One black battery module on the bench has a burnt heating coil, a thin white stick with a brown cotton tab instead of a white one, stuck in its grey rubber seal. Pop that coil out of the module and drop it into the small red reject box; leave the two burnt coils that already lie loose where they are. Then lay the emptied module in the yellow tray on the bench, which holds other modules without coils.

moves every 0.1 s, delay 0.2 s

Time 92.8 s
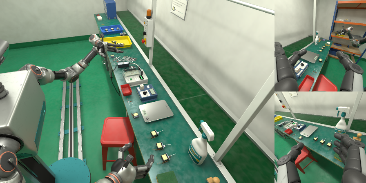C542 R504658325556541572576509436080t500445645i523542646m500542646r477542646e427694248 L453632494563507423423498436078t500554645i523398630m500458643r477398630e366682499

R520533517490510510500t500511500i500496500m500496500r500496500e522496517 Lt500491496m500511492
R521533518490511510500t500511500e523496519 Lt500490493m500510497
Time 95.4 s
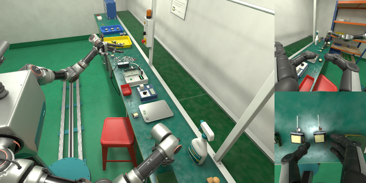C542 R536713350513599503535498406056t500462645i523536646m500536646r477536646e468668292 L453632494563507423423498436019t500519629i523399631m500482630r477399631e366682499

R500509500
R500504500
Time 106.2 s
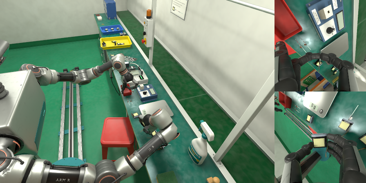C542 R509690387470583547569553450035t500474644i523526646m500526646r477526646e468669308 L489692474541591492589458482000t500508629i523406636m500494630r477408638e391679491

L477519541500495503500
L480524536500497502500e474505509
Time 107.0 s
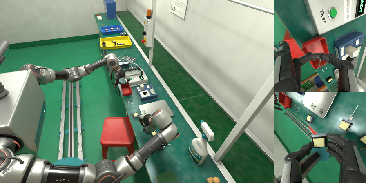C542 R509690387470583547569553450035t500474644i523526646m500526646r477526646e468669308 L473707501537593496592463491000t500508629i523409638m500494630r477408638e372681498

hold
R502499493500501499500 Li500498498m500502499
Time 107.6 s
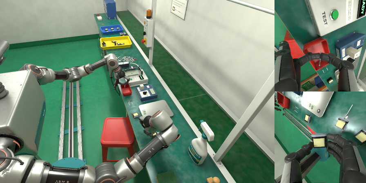C542 R512690381476585547570548447035t500474644i523526646m500526646r477526646e468670301 L473708501537593496592463491000t500508629i523409639m500494631r477408638e372681498

R514494455498506489500e495504462 L500499500t500508500i500494496m500492500r500495496
R515495455497507489500e494502461 L500493500t500512501i500492494m500488500r500492494
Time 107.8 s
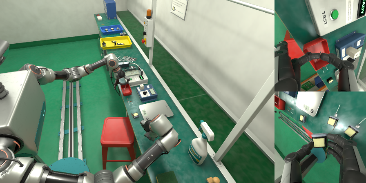C542 R515689372486587547571542443035t500474644i523526646m500526646r477526646e466671294 L473708501537593496592462491000t500510629i523408638m500493630r477408638e372681498

R515495455497507489500e493501463 L500484500i500495496r500491493
R515494454498507489500 L499472499t500507500i500496496m500493500
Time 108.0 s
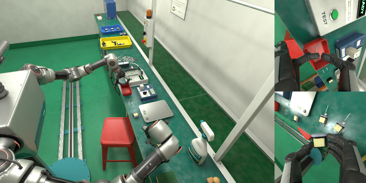C542 R518688364494589546571536440035t500474644i523526646m500526646r477526646e466672289 L473707501537593496592463491006t500513629i523406637m500489630r477406636e372681498

R516494454498507489500 L497462496500501499500i500496496r500496497
R515495455497507489500 L492458490499504497500
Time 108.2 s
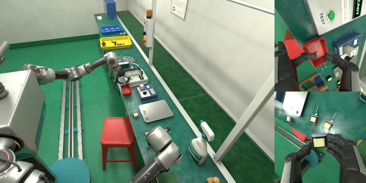C542 R521686354504590544571529435035t500474644i523526646m500526646r477526646e464672281 L473703501537593497592463491019t500519630i523403634m500482630r477401632e373680499

R515494455497507489500 L488457485498507494500i500494494r500499499
R515495455497507489500e485499469 L484459480498509492500e491496505
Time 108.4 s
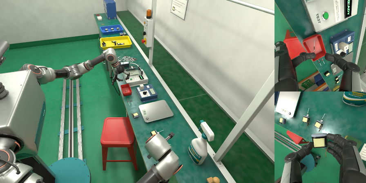C542 R526685341517589542569520430035t500474644i523526646m500526646r477526646e461671268 L471691499540592495591460489023t500521629i523404635m500480630r477398629e374676501

R515495456498507489500e484500471 L481463475497511492500e489500503
R514496458498507490500e484499473 L481467475497511492500r500497497e489500503
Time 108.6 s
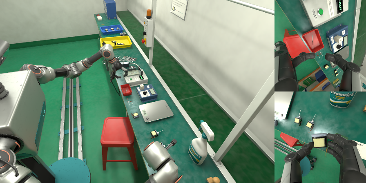C542 R530684331526588539566513426035t500474644i523526646m500526646r477526646e458671261 L468681494545589492587454483024t500522629i523403634m500480630r477399631e372675503

R513496462498506491500 L483471477498510492500r500497498e491500502
R510497472498505493500 L487479483498508494500e493500502
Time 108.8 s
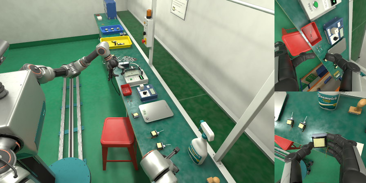C542 R533683323533587537564508423035t500474644i523526646m500526646r477526646e456671258 L465675490549587487584450479024t500522629i523403634m500480630r477401632e370675503

R506498482498503495500 L491486489498505496500r500497498e493496505
R503499492 L496494495e495495504
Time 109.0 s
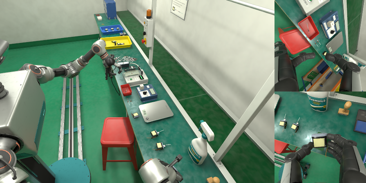C542 R536682314541585533560502420035t500474644i523526646m500526646r477526646e452670251 L461668484553583483578444473024t500522629i523402634m500480630r477399631e367674504

R501500498500501499500 L499498499499502500500
hold
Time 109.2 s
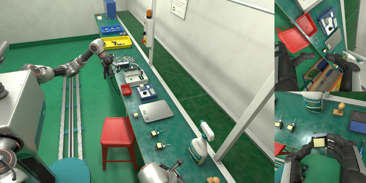C542 R537682312544584532559500419035t500474644i523526646m500526646r477526646e451670250 L459667483554582481577443472024t500522629i523402634m500480630r477397629e366673505

Rt500529489m500479493
hold
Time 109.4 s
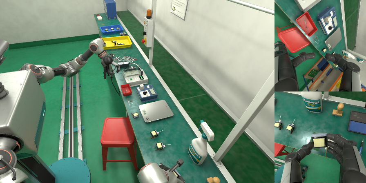C542 R537682312544584532559500419035t500474644i523526646m500526646r477526646e451670249 L460667483554582480577443471024t500522629i523402634m500480630r477398630e366673505

B500502500
B500505501
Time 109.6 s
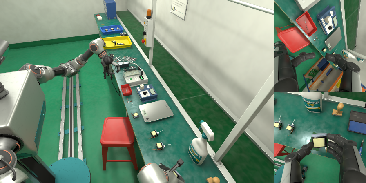C542 R537682312544584532559500419035t500473644i523526646m500526646r477526646e451670249 L460667483554582480577443471024t500522629i523402634m500480630r477398630e366673505

L500501500 B500508502
B500511502
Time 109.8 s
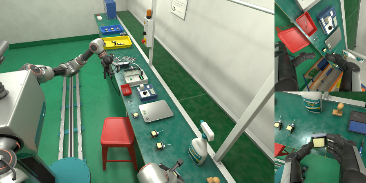C542 R537682313544584532559500419035t500473644i523525646m500526646r477525646e451670250 L459666484554582480577443471024t500522629i523402634m500480630r477398630e366673506

B499515502
B499519503
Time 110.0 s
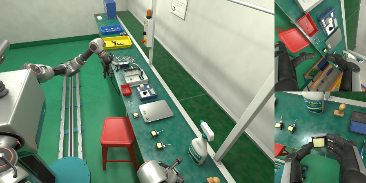C542 R536682315544584532559500419035t500473644i523525646m500526646r477525646e451670252 L458667486554582480577443472024t500522629i523402634m500480630r477398630e365673507

B500522504
B500524505
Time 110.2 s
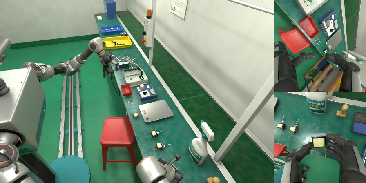C542 R535682321544584532559500420035t500473644i523525646m500526646r477525646e450670257 L456667490554582480577443472024t500522629i523402634m500480630r477398630e362673512

B500527505
B499531505
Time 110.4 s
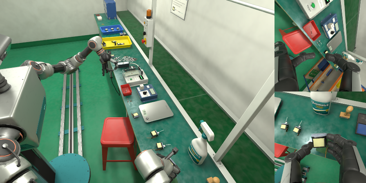C542 R534682327544584533560500420035t500473644i523525646m500526646r477525646e449670263 L454667497554582481577443473024t500522629i523402634m500480630r477398630e360673517

B499534506
B501537507
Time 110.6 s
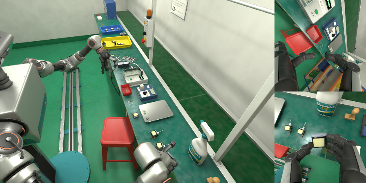C542 R532682335543584533561500420035t500473644i523525646m500526646r477525646e447670271 L451667504554582481578443473024t500522629i523402634m500480630r477398630e356673524

B501540507
R501501501 B500543507
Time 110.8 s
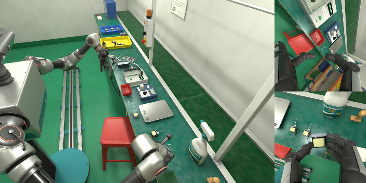C542 R530681345543584534561500421035t500473644i523525646m500526646r477525646e446670280 L447667513554582482578443474024t500522629i523402634m500480630r477398630e353673532

B500546508
B501548509
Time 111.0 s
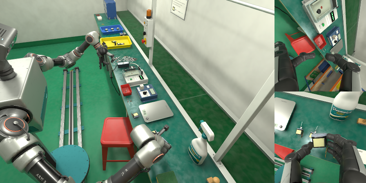C542 R528682356543584534562500422035t500473644i523525646m500526646r477525646e444670290 L443667523554582482578443475024t500522629i523402634m500480630r477398630e348673541

B502551509
B502553509
